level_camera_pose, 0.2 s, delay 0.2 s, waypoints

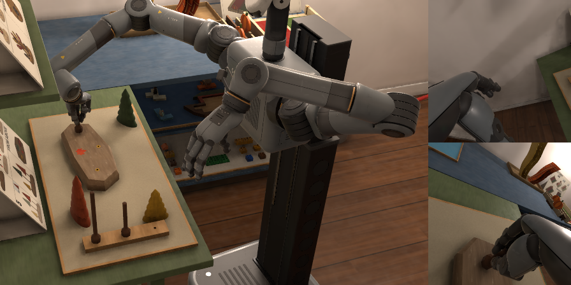R -396 1196 1722, -1 100 -1, 19 1 98, 1, tips 16 37 123, 24 56 124, 6 54 123, -13 41 58. L 31 881 1130, 0 100 0, 73 0 68, 96, tips 17 13 122, 29 -106 123, 6 -107 125, -18 -107 121. Camera 1297, 3 59 80, 100 -5 0
R401799680499600499519501598001t500500500i500500500m500500500r500500500 L508720533500600500573500568096t500500500i500500500m500500500r500500500

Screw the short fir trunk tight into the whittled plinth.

R401799681500600500585500552001t503518493i499491497m500493496r500501499
